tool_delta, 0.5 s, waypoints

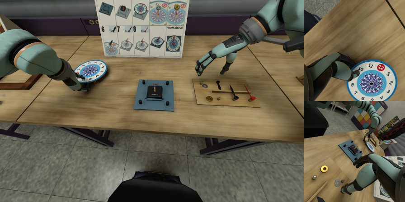R 197 247 276, 0 100 0, -100 0 1, 66, tips 13 0 105, 18 78 105, 4 79 105. L -300 294 314, -7 50 86, -4 -86 50, 15, tips 14 -40 102, 18 -69 105, 3 -67 105. Base. Camera 332, -3 84 55, 100 4 0

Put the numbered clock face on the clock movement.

R500500500500500500499t500500500i500500500m500500500 L502503506493500500500t500500500i500500500m500499501 B500500500
